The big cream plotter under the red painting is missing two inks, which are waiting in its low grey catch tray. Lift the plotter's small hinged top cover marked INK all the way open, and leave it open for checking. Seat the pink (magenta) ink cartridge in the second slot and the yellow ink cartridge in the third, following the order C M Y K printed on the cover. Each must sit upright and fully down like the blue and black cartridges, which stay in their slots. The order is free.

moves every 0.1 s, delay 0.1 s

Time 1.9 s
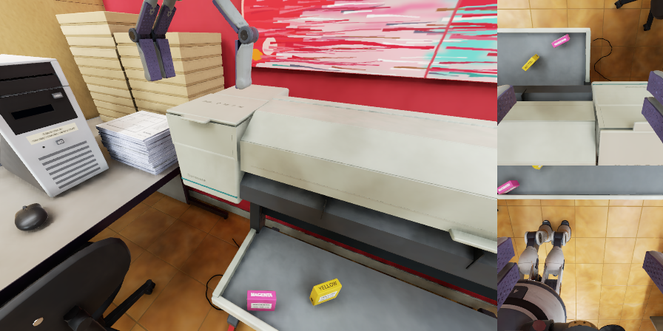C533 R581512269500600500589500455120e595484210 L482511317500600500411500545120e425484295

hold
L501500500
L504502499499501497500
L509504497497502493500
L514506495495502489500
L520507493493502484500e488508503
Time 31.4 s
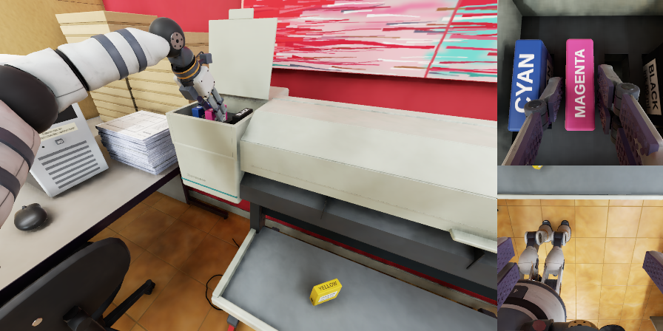C533 R581512269500600500589500455120e595483210 L471546397526582552589500455035e420516313

L501497500
L500495500
L500493499
L499490499
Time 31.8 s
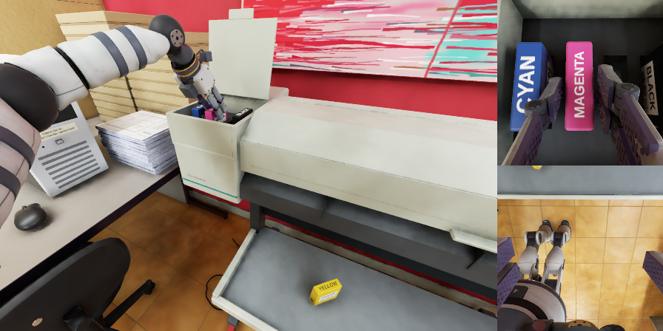C533 R581512269500600500589500455120e595483210 L471545397526582552589500455035e420516313

L499487498
L498483497
L498480495
L496479492
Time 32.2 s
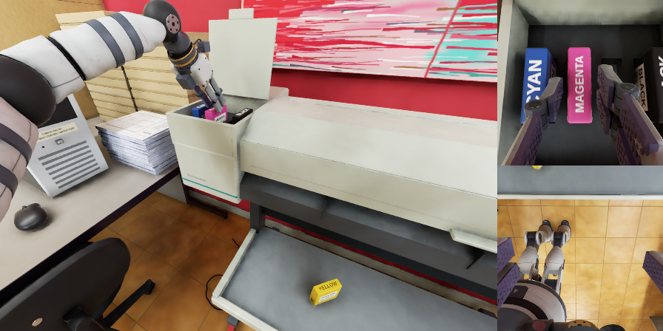C533 R581512269500600500589500455120e595483210 L471540397526582552589500455035e421514313

L495479488
L495485489
L497493494
hold
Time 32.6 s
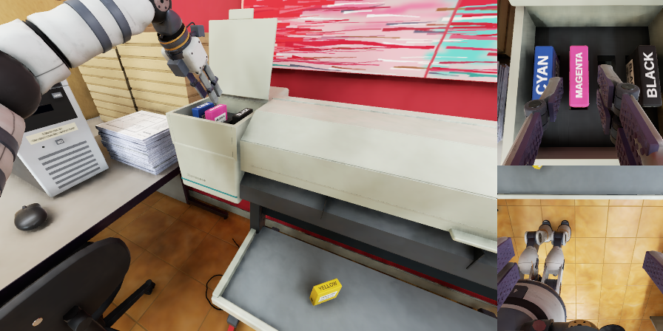C533 R581512269500600500589500455120e595483210 L469531392526582552589500455035e419511311

L500500500
hold
L499496492500501500507
L496490480500502500500
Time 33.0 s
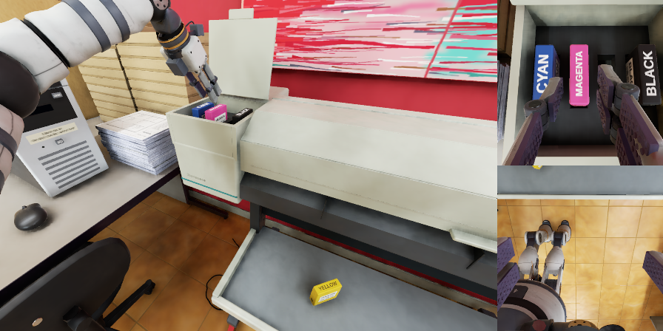C533 R581512269500600500589500455120e595483210 L469531392526582552589500455035e419510311

L495487468500504500515
L495490462499505500500
L498496457499506500513
L502501453499507500500e476510488
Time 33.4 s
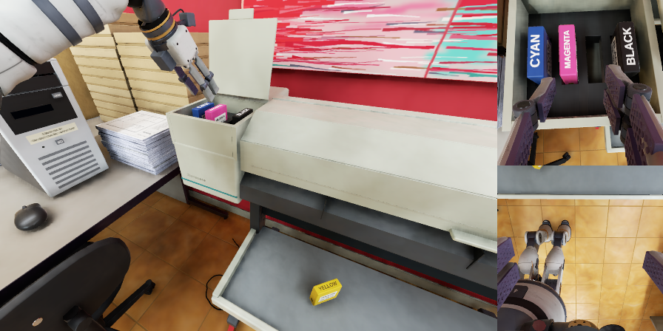C533 R581512269500600500589500455120e595483210 L467527380528581551587500451050e411511307

L506504451499509500503e479511489
L511506452498510500500e484510491
L514509456498510500500e489507493
L517509461498510500500
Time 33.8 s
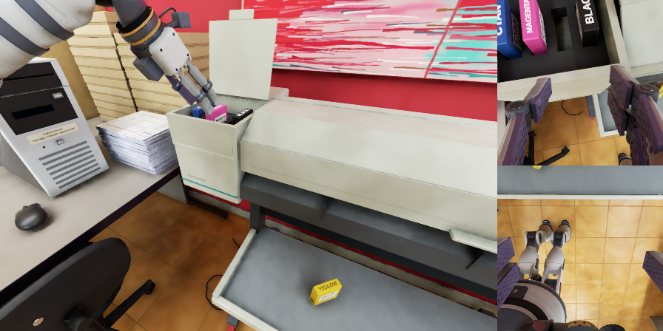C533 R581513269500600500589500455120e596484210 L471529358534581547580501440059e401515302

L518513465498510500500
L519521469498509500500
L519528472499509500500
L519534473499509500500
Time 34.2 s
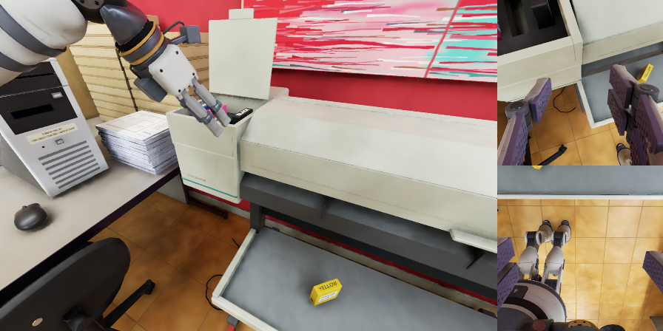C533 R581512269500600500589500455120e595483210 L478535344540582542572501430059e398517299

L519540474499510500500
L519543475499509500500
L519544477499509500500
L520546480499509499500
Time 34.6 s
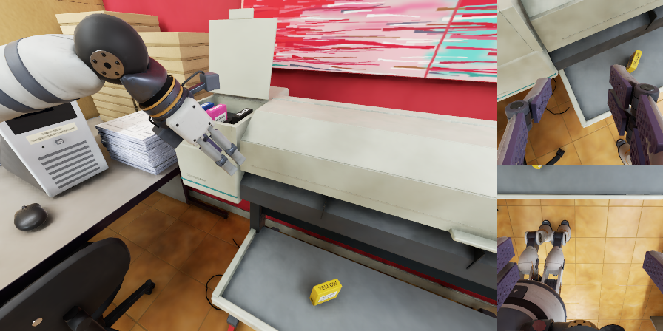C533 R581512269500600500589500455120e595483210 L485549335544582538564501423059e397521299

L522545483499508499500
L524542484499508500500
L525540486499507500500
L525540487499507499500
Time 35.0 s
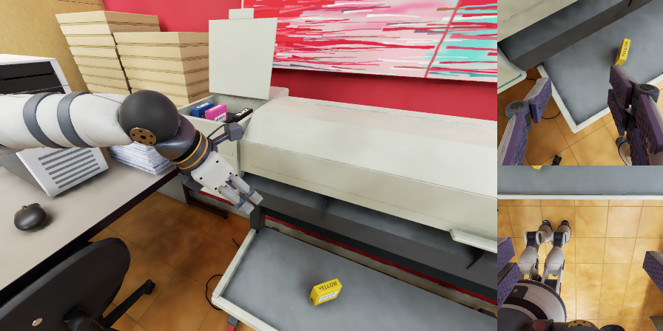C533 R581512269500600500589500455120e595483210 L496569327548582531554501416059e400524303

L525540488500507499500e521513517
L526540489500507499500e524514518
L526540490500507499500e526514517
L526540490500507500500
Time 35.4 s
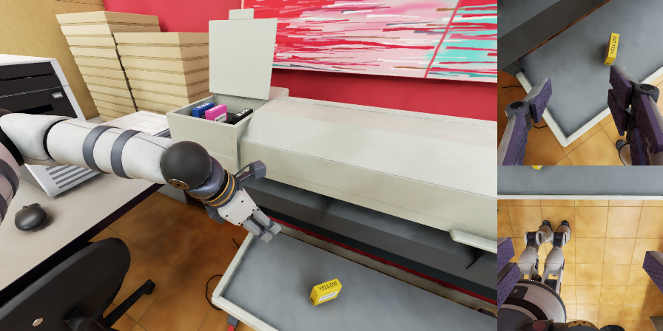C533 R581512269500600500589500455120e595483210 L506586323551582526545500411059e409528310

L526539491500506499500
L526541491500505499500
L525541491500505499500
L524540491500505500500
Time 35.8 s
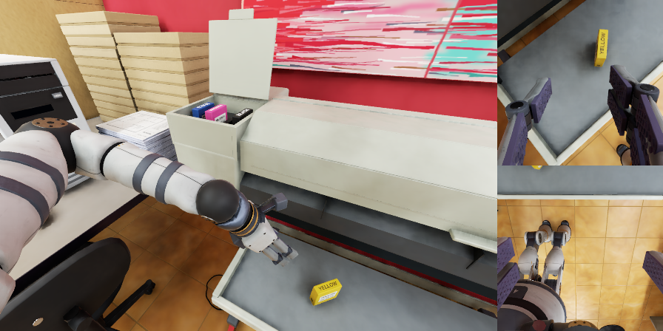C533 R581512269500600500589500455120e595484210 L517603319553582522538500408059e421535317

L524541492500504500500
L524539494500503499500
L524537496500503499500
L523535497500503499500
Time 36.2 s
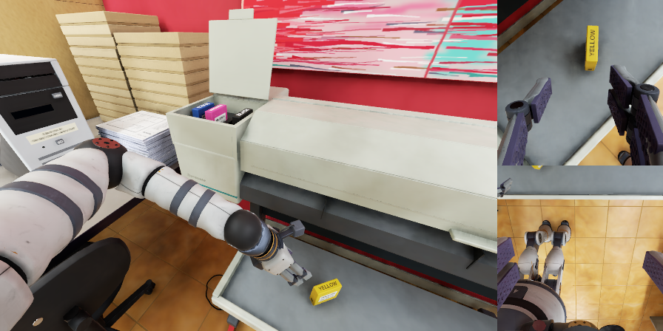C533 R581512269500600500589500455120e595484210 L527619317554582519533500406059e434545320

L521533498e522525497
L519531500500502500500e521524496
L518528501e519520495
L516525501500501499500e517517495
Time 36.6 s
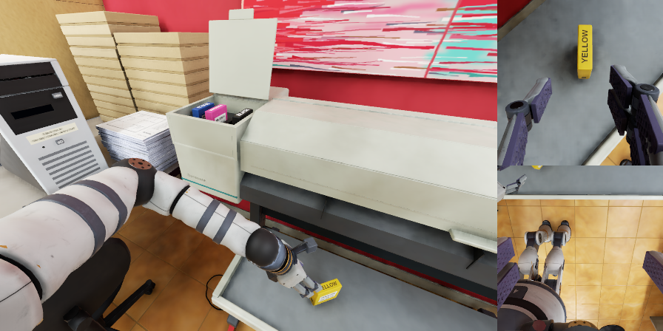C533 R581512269500600500589500455120e595484210 L536633316554582517530500405059e445554319

L513521500501501499500
L510520499
L508516500500501500500
L507512500
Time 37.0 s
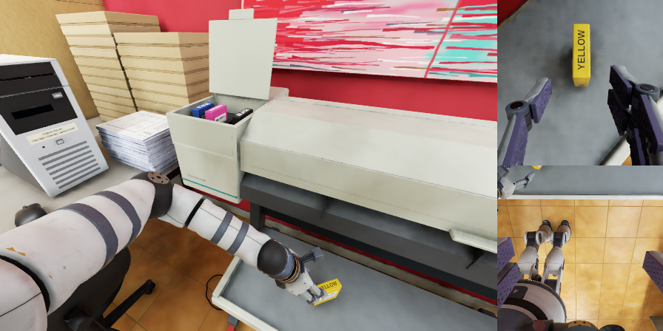C533 R581512269500600500589500455120e595484210 L542642316555582517529500404059e452560317

L505507500
hold
hold
hold
L503503501
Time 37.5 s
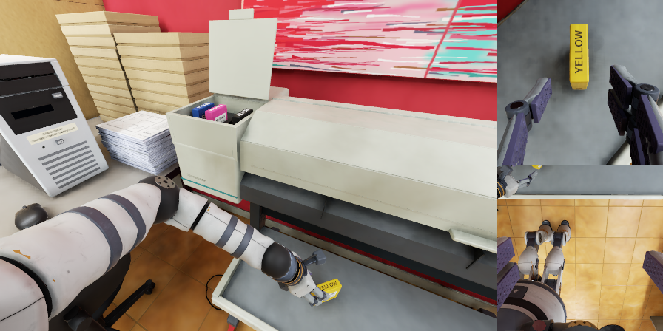C533 R581512269500600500589500455120e595484210 L543644317555582516528500404059e454562316

L506505502500500500497
L510508503
L513510503500499500496
L514512503
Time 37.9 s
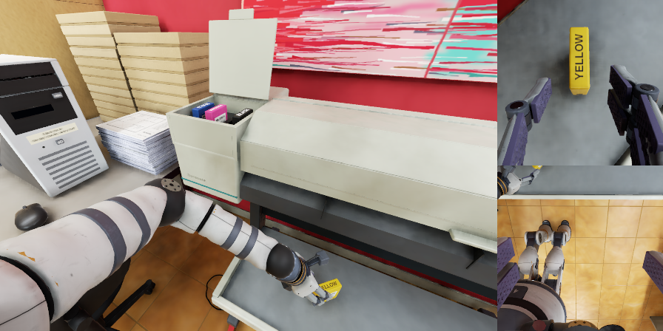C533 R581512269500600500589500455120e595484210 L546647318555582516529500404059e457563316

L513513504
L513513503
L513513503501500500496
L511511503
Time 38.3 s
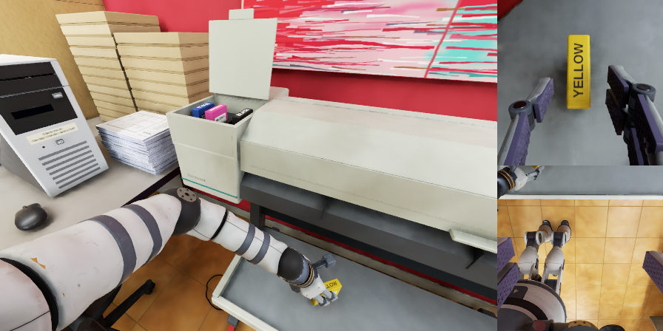C533 R581512269500600500589500455120e595484210 L552652319555582516529500404052e464566313

L508510502
L506508502
L504506502
hold
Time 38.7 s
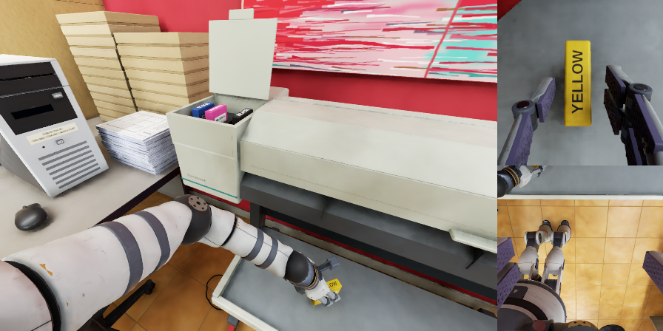C533 R581512269500600500589500455120e595484210 L555656320555582517529500404051e469569310

L501500501
hold
L501500500500500499460
L500500500500500500460
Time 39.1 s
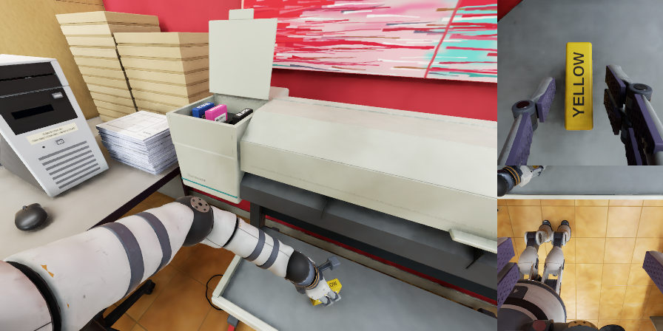C533 R581512269500600500589500455120e595484210 L556656320555582517529500404051e470569310

L500500500500500500460
L500500500
hold
L500500500500500500460
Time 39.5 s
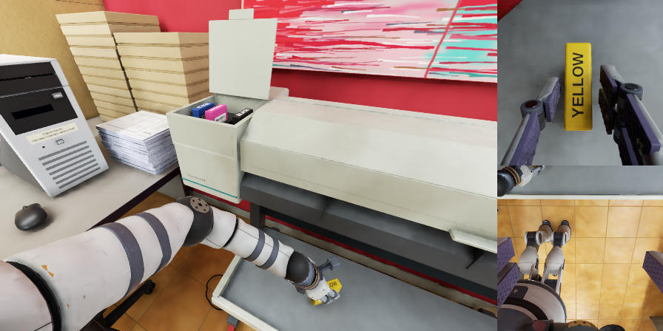C533 R581512269500600500589500455120e595484210 L556657320555582517529500404029e470569310

hold
hold
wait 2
L498497500
L497493499
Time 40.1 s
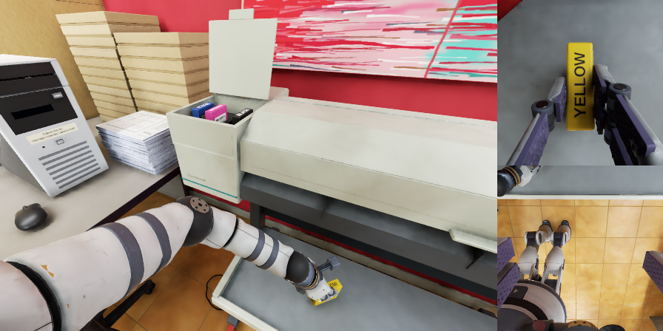C533 R581512269500600500589500455120e595484210 L556656320555582517529500404025e470569310

L496488499
L495486498
L491484497
L488484495
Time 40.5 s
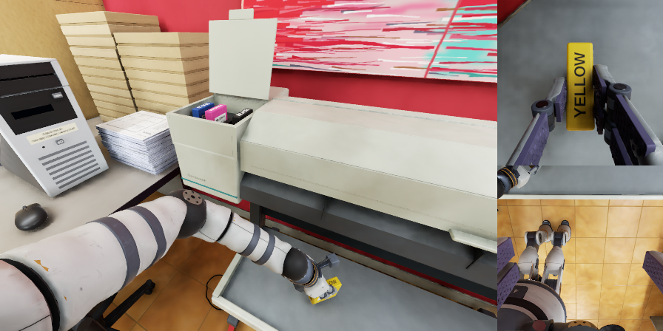C533 R581512269500600500589500455120e595484210 L554651319555582517529500404025e467567312

L483484494
L479483494
L476480495
L476477495
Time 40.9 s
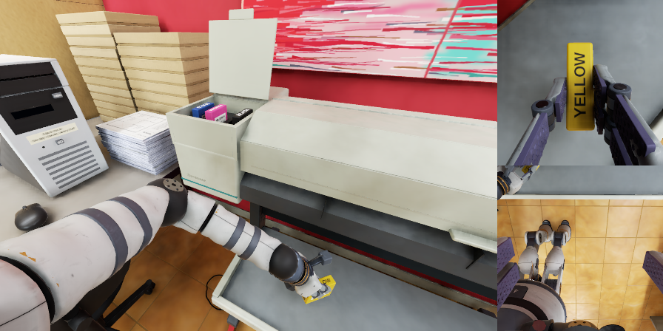C533 R581512269500600500589500455120e595484210 L546644317555582517529500404025e458563316

L475474496499499500500
L475470496499498500500
L476468496499498501500
L477467497500497501500
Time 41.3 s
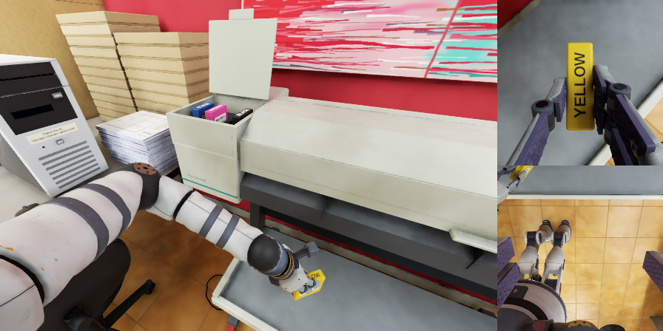C533 R581512269500600500589500455120e595484210 L535632315555582518531500405025e446556319

L478466499500497500500
L478465501500497500500
L478465502499496500500
L479465503499496501500e475480497
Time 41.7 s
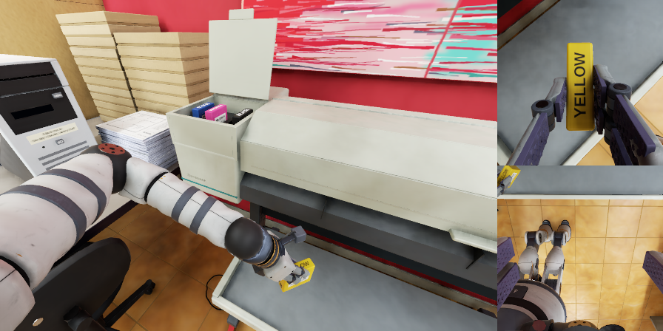C533 R581512269500600500589500455120e595484210 L526618315554582520535500406025e435547320

L479465505500496501500
L480465506500496500500
L480465505500495500500
L480465505500495500500
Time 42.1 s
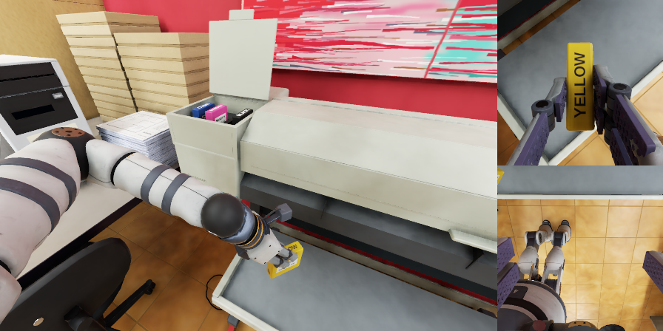C534 R582513269500600500589500455120e597484209 L519604317553582523540500408025e426540319

L480465506500495501500
L480464506500495501500
L480464506499494500500
L480465507500494500500
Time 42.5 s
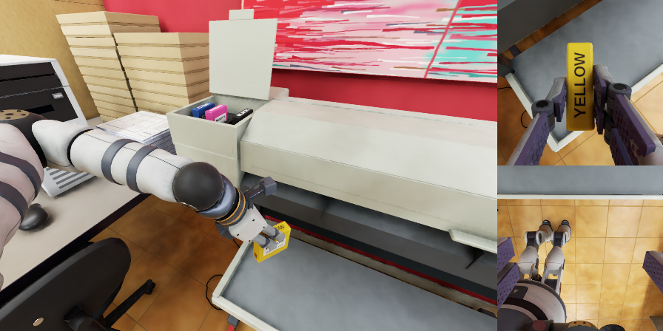C534 R582513269500600500589500455120e596484209 L510589319551582527547500412025e416531314

L481464508500494500500
L482463510500494500500
L481463511500494501500
L480463511500493501500
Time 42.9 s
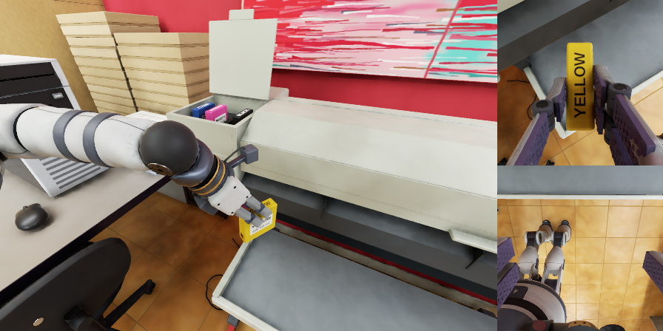C534 R582513269500600500589500455120e597484209 L503576322549582531553500415025e407526309

L480463510500493500500
L480463510500493500500
L480463511500493500500
L480463512500493500500
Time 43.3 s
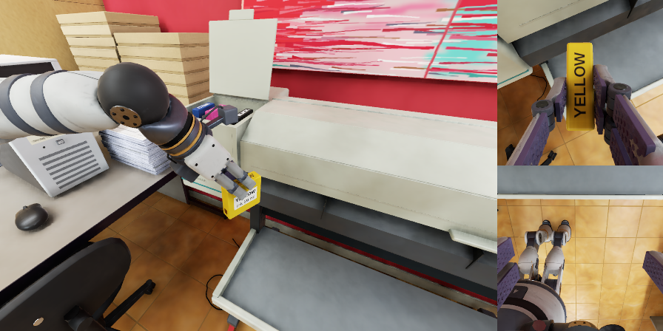C534 R582513269500600500589500455120e597484209 L493558326545582536562500421025e401523303

L481462513500492500500
L481462514500492500500
L482462515500492500500e502493499
L482463516500491501500
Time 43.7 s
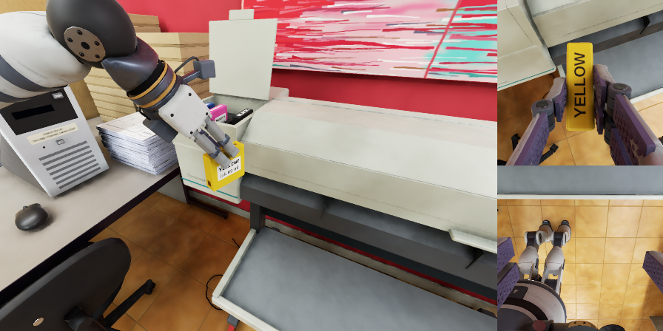C534 R582513269500600500589500455120e596484209 L485543332542582540570500428025e399520300

L482466516500491501500
L482467517501491500500
L483471520501492500500
L484474523501492500500
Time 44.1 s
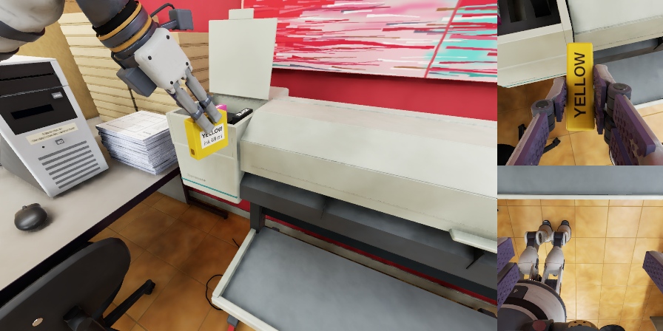C533 R581512269500600500589500455120e595484210 L476529337536582544577500437025e398515299

L487476530500491500500
L490477537500491500500
L494481542501491500500
L498486542502492500500
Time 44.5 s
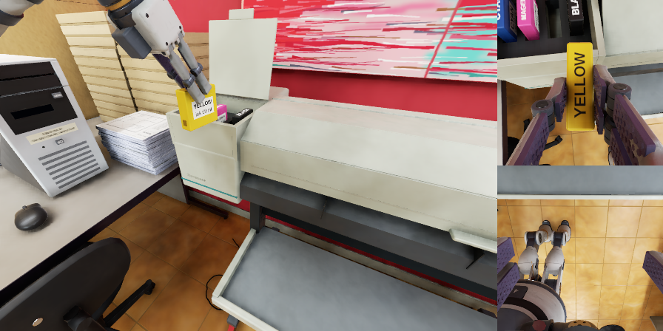C533 R581512269500600500589500455120e595484210 L470518351530583547585499447025e402511300

L502492540502494500500
L506498537502496500500
L508503535
L510505534501498500500
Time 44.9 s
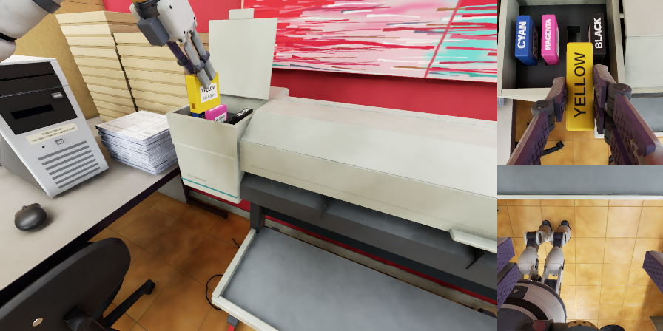C533 R581512269500600500589500455120e595483210 L472516367526582550589500453025e410507304

L511505533
L512505530
L512507527502499499500
L512509525
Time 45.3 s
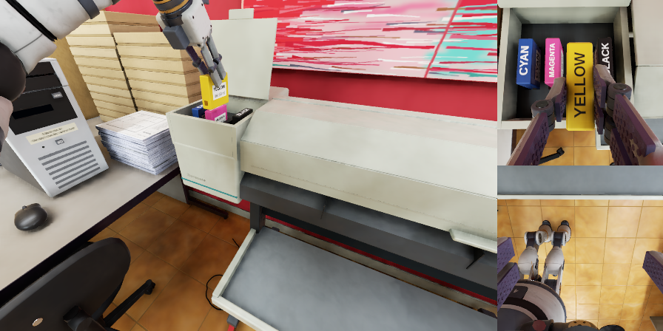C533 R581512269500600500589500455120e595483210 L475518379526583550589500454025e420505309

L511511522
L511512519
L508513514
L506513510
